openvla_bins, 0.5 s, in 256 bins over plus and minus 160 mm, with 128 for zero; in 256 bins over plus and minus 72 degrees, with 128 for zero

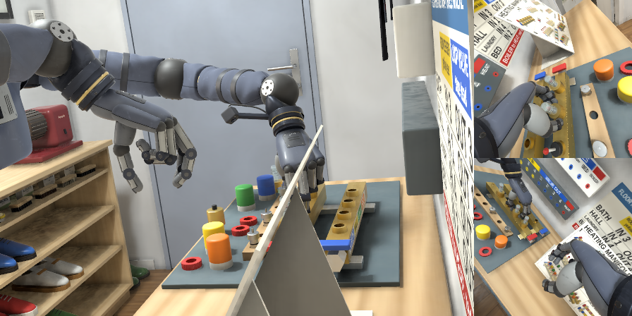R -110 30 816, 14 97 22, 99 -15 5, 40, tips 15 19 124, 24 74 125, 7 74 125, -10 40 66, -22 39 59. L 106 87 1059, 14 97 22, -13 -20 97, 31, tips 17 -24 124, 24 -70 124, 7 -70 125, -10 -43 56, -22 -41 51. Base. Camera 399, -14 -97 -21

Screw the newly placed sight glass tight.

128 128 128 128 128 128 107 128 128 128 128 128 128 128 128 128 128 128 128 128 128 128 128 128 128 119 63 114 100 127 130 128 128 127 129 128 127 128 128 130 132 128 129 132 128 128 128
